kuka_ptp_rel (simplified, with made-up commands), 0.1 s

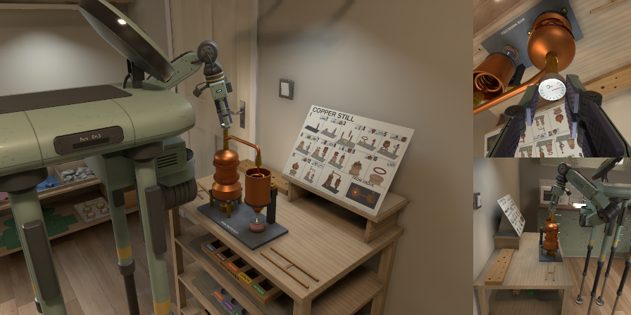R joints -94 110 43 111 -129 -109 -8, 524 146 372, 20 -11 -97, 49 87 0, 30. Torso joints 618. Base. Camera -162 -821 715, 56 74 -38, 80 -60 0

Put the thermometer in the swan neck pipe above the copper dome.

PTP_REL {A1 -0.03, A2 -0.22, A3 0.12, A4 0.28, A5 0.15, A6 0.12, A7 -0.04}
GRIP(21.6)
